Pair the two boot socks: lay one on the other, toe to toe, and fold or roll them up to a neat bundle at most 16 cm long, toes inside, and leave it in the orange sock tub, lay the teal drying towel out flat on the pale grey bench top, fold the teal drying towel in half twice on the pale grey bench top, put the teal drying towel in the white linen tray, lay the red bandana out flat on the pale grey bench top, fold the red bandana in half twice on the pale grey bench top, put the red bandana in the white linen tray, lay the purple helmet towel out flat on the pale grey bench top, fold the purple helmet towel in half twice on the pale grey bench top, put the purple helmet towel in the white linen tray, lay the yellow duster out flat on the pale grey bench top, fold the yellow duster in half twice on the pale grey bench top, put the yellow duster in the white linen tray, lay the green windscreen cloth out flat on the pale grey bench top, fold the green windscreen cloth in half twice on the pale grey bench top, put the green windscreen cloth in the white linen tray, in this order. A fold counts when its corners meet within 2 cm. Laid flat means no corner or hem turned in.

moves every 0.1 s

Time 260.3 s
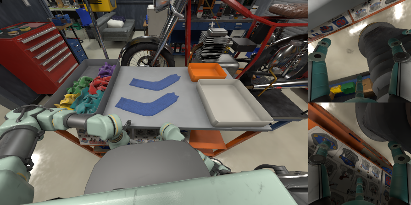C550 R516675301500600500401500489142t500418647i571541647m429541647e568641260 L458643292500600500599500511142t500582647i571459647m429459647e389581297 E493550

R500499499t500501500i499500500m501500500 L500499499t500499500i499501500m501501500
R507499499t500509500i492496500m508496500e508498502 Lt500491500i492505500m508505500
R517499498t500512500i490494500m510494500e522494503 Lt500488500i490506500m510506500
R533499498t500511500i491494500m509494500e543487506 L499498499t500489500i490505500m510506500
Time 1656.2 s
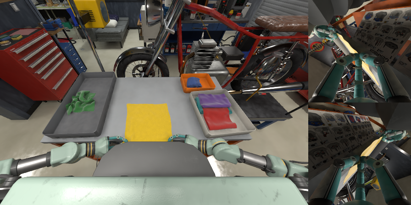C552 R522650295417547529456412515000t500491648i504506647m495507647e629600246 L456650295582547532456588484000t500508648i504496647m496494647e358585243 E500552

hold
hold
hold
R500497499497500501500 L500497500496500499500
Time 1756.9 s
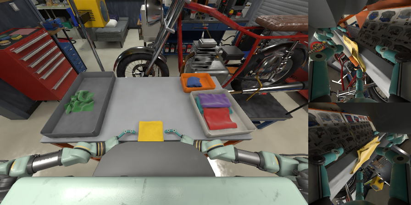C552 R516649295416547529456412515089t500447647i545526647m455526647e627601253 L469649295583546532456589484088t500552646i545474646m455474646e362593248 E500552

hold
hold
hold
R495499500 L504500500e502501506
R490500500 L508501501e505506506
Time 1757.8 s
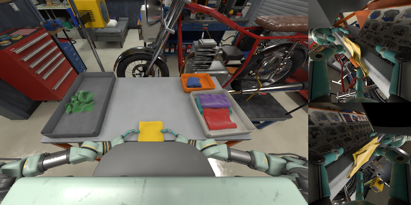C552 R509651297416547529456411515089t500447647i545526647m455526647e622607255 L476651297583546532457589484088t500552646i545474646m455474646e366599250 E500552

R479501506 L520500506e514520507
R484500505 L516499504e511515506
R491499503 L510499502e507509504
Le504504502
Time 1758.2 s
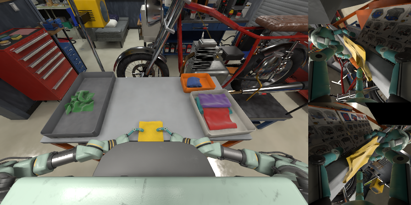C552 R504651298416547529456412515089t500447647i545526647m455526647e617612257 L481651298583546532457589484088t500552646i545474646m455474646e370605251 E500552

hold
hold
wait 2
R499497498 L501497498
R497495497 L502495498
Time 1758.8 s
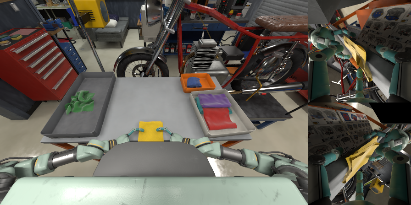C552 R503651298417547529456412515089t500447647i545526647m455526647e617612257 L481651299583546532457589484088t500552646i545474646m455474646e370605251 E500552

R496492496 L503492496
R496490496 L503490495
R497488496 L503488495
R498487496 L502487496
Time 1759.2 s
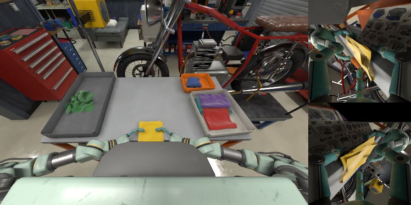C552 R502649298417547529456412515089t500447647i545526647m455526647e617613257 L482649298583546532456589484088t500552646i545474646m455474646e370605251 E500552

R499489497 L502488498
R500491498 L502491498
Ri502501500 L502494499i501499500
Lt500500501i502498501
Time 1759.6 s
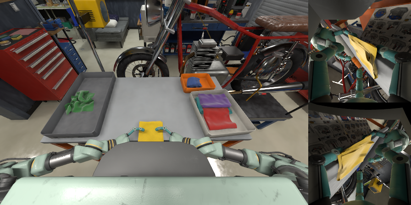C552 R502646297416547529456412515088t500447647i544525646m455526647e617612257 L482645297583546532456589484088t500552646i544475646m455474646e370605251 E500552

Ri503502500
hold
Li503497500
Ri504503501 Li503497500
R500500499t500508500i493496501m507496500 L500500499t500492500i493503500m507504500
R501502498t500512500i489494501m510494500 L498502498t500488500i489505500m511506500
R503504498t500512500i490494500m510494500 L497504498t500488500i489505500m511506500
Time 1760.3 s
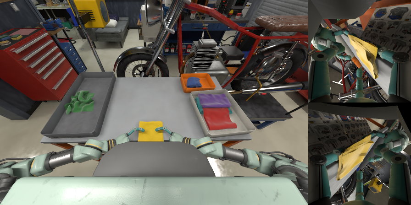C552 R502645297416546529456411515076t500454647i539523647m460523647e617612257 L482645297583546532457589484076t500546647i540477647m460477646e370605251 E500552

R505505497t500512500i489494500m510494500 L496505497t500488500i490506500m510506500
R506506497t500511500i495497500m510494500 L496505497t500489500i491506500m510506500
R505506497t500506500i495497500m505497500 L496505497t500495499i495503499m505503499
R504505498t500504500i496498500m505497500 L496504497t500497500i498501500m502501500
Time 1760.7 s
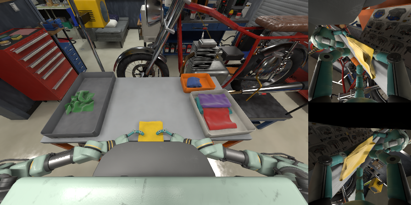C552 R504648296416547529456412515052t500467647i530517647m471517647e618611256 L481647296583546532457589484051t500533647i529483647m471483646e369604250 E500552

Rt500504499i493496498m505497499 Lt500497499i497502499m502501499
Rt500502500i498499500m502499500 Lt500491498i491505498m509505498
R501500499i499500500 Lt500498500i498501500m501501500
Lt500495499i493504498m506504499
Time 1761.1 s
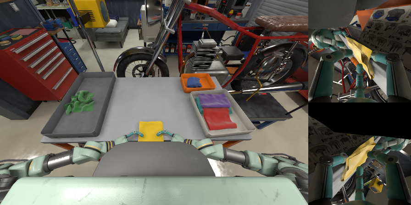C552 R504648296416547529456411515045t500469647i526515647m473515647e618611255 L480648296583546532457589484039t500527645i524486645m476486645e369604249 E500552

Lt500504501i503498501m497499501
Lm498499501
R501500499t500507500i494496500m506496500 L499500499t500496501i497502502m503501502
R503502498t500505500i497498500m503498500 L497502498t500496500i499501500m502501500
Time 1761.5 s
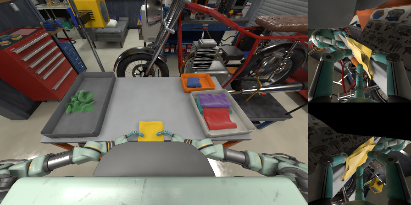C552 R504649296416547529456412515044t500471647i526515647m474515647e618611255 L480648296583546532457589484042t500529646i525485646m474486646e369604249 E500552

R505503497t500506498i493496497m507496497 L496503497t500495499i494504498m506503498
Rt500505500i496497500m505498500 Lt500496500i496502500m504502500
R502501498t500505500i496498500m504498500 L498501498
Lt500497500i498501501m502501501
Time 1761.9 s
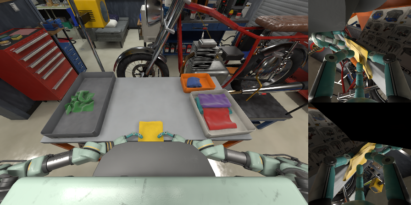C552 R506650296417547529456412515029t500478646i520511646m480512646e619610255 L479649296583546532457589484030t500523646i520489646m480488646e368603249 E500552

Rt500501500 Lt500496500i497502500m504502500
Rt500505498i494496497m506496497 Lt500496499i495503498m505503498
Rt500501500i499499500m502499500 Lt500499500i498501500m502501500
Rt500503499i497498499m503498499 Lt500497499i496503498m504503498
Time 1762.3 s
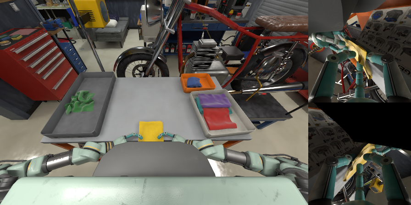C552 R506650296417547529456412515021t500482645i516509645m484509645e619610255 L479649296583546532456589484022t500519646i516491646m484490646e368603249 E500552

Rt500506498i493496497m507496497 Lt500493497i491505496m509505496
Rt500512495i486492493m514492493 Lt500488495i485509492m515509492
Rt500498502i503502502m497502502
Ri506504504m494504504 Lt500495498i494503497m506504497
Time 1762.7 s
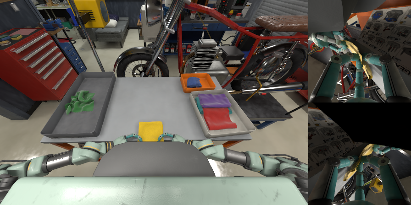C552 R505650296416547529456412515006t500488644i509506642m491506642e619610255 L479649296583546532457589484003t500512643i507495642m494496641e368603249 E500552

Rt500492503i510505505m490505505 Lt500498500i499501500m500501501
Rt500497501i504502502m496502502 Lt500500501i502500502m497499503
Rt500499500 Lt500501501i504499503m495498503
Lt500501501
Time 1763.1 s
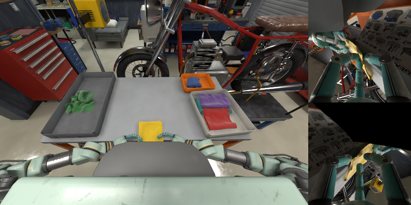C552 R505650296416547529456412515024t500481647i517510647m483510647e619610255 L479649296583546532457589484005t500513645i508495643m492495643e368603249 E500552

Rm501499500 Li503499502m496499502
Lt500501501i502499502m497499502
Lt500501501i502499501
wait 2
Rt500501500i498499500m501499500
R501499499t500506500i495497500m505497500 L499499499
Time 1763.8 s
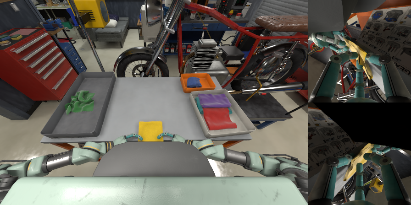C552 R506650296416547529456412515022t500481647i516510647m484509647e619610255 L479649296583546532456589484012t500515646i512494645m488493646e368603249 E500552

R502500499 L498499499
R504500498t500506500i495497500m505497500 L497499499
R504501498t500506500i495497500m505497500 L497499500
Rt500506500i495497500m505497500
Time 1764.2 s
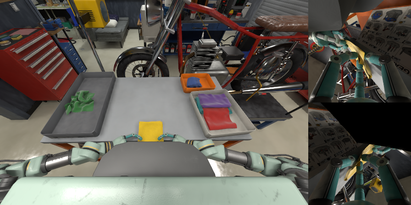C552 R506650295416547529456411515009t500488647i511507648m490506648e620610254 L478649296583546532457589484012t500515646i512494645m488493646e368602249 E500552

Rt500506499i494497499m506497499 Li501499501
Rt500507499i494496499m507496499
Rt500503499i494495499m507494499
Ri494495499m503496498
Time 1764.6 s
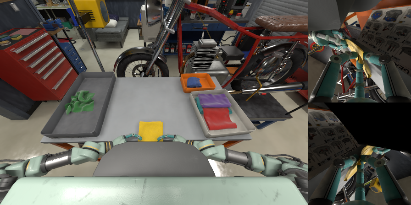C552 R507650295416546529456411515005t500489649i508505649m492507650e620610254 L478649296583546532457589484013t500515646i512493646m488493646e367602249 E500552

Rt500508496i494495496m508493495
Rt500515493i487492491m515490490 Lt500495501m504502500
Rt500520490i482488486m520486486
Rt500520490i481487486m520485485
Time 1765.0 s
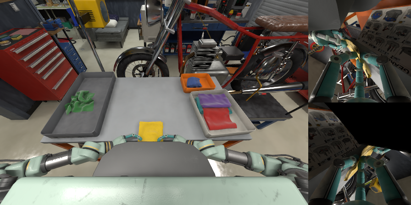C552 R507650295416546529456411515001t500490648i505505647m495507648e620610254 L478649296583546532456589484009t500512647i512493646m490494646e368602249 E500552

Lm501501501
hold
Lt500499499m501501500
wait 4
Lt500494500i496503500m505503500
hold
Lt500494499i496503500
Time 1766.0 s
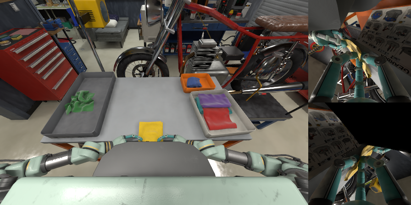C552 R507650295416546529456411515000t500491648i505506647m496507648e620610254 L478649296583546532457589484006t500509649i511493648m492494649e367602249 E500552

Lt500497498i495504499m507505498
Li494504499m503504498
Li494504499
L500499499t500494497i496503497m506505496
Lt500488495i489506493m513509492
Lt500483491i483510488m519512487
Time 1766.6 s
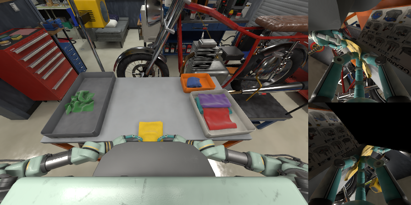C552 R507650295416546529456411515000t500491648i505506647m496507648e620610254 L478649296583546532457589484004t500510648i509494648m493494648e367602249 E500552

Lt500482490i481512487m521514485
Lt500482490
hold
L500498499
R501495501497499500500 L500495500497501500500
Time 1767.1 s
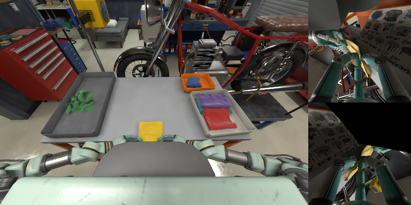C552 R507650295416546529456411515000t500491648i505506647m496507648e620610254 L478649296583546532457589484001t500509648i508494647m498493647e367602249 E500552

R501490504493497500500 L500490503493503500500
R500484508487495500500 L499484506487505500500e493475538
R500479510482493500500 L499479509482507499500e493467547
R501476511479495501500 L498477510479505497500
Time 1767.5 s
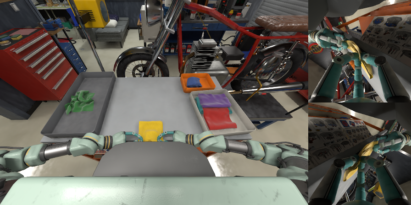C552 R506647297415549520455414523000t500491648i505506647m496507647e621604264 L478645297584549523456586476001t500509648i508494647m498493647e366596259 E500552

R502475510477498503500 L498477510477502495500
R501476508477501505500 L499478508477499494500
R501478506477503506500 L500479507477497494500
R500478507477504506500 L501479507477496494500
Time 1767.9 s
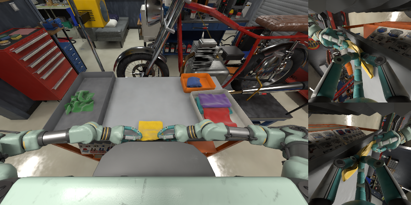C552 R507638300413548506460421547000t500491648i505506647m496507647e623592276 L477638300587548509461579452001t500509648i508494647m499493647e365586269 E500552

R500479508477505506500 L501479507477495493500
R500478510477505505500 L501479508477495493500
R500478510477506505500 L501479509478494494500
R500478510477507504500 L501478510478493495500
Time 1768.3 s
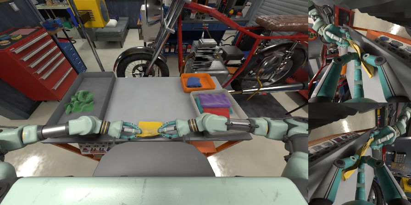C552 R507632303410544499468434568000t500491648i505506647m497507647e623586281 L477632303590543502470566431001t500509648i508494647m499493647e365583271 E500552

R500478510477508504500 L501478510478492495500
R500478511477508503500 L500479511477492496500
R499478512478508503500 L499479513478491496500
R499478513478508503500 L498478514478491496500
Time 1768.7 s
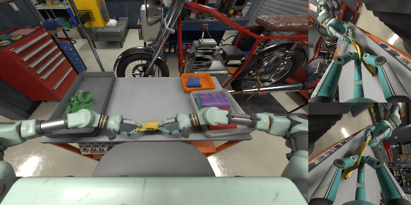C552 R507625307408540497477453585000t500491648i505506647m497507647e623583283 L477625307592540501480547414001t500509648i508494647m499493646e365581273 E500552

R499478513478509503500 L499477514478491496500
R499476514478510502500e499484510 L499475514478491497500
R500474516478511501500 L500473515478490498500
R500472516479511500500 L500471515479489499500
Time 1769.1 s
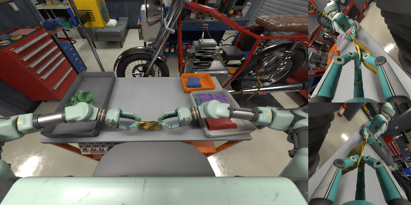C552 R507617312407537498488476596000t500491648i505506647m497507647e623579285 L477618312593537501491525404001t500509648i508495647m499493646e365577275 E500552

R500471515479511499500 L500470514479489500500
R500469510482509499500 L500468510482491500500
R500467506486507499500 L501465507486493500500e499474509
R500465503491504500500 L501463503491496500500
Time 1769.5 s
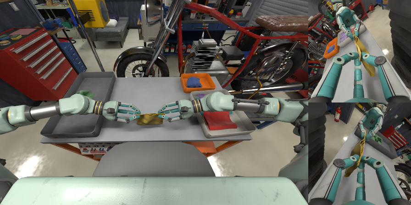C552 R507608316407538500498495600000t500491648i505506647m497507647e623570288 L477608316593537503501505400001t500509648i508495647m499493646e364570277 E500552

R499464501494502500500 L501463502494498500500
R500468500 L500468501
R500474500498500500500 L501474500498500500500
R500483500 L501482499
